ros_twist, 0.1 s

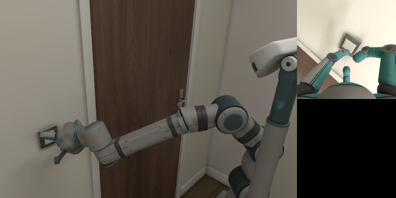R 664 400 1165, 88 5 -47, 47 -6 88, 20, tips 0 0 179, 25 15 132, -25 15 132. Camera -195 814 1775, 60 -67 -42, -73 -68 3

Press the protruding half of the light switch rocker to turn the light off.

twist: {linear: {x: 0.131, y: 0.003, z: -0.001}, angular: {x: 0.00, y: 0.00, z: 0.00}}
gripper: {position: 0.020}
thumb: {thumb_x: 0.000, thumb_y: 0.000, thumb_z: 0.000}
index: {index_x: 0.000, index_y: 0.000, index_z: 0.000}
middle: {middle_x: 0.000, middle_y: 0.000, middle_z: 0.000}
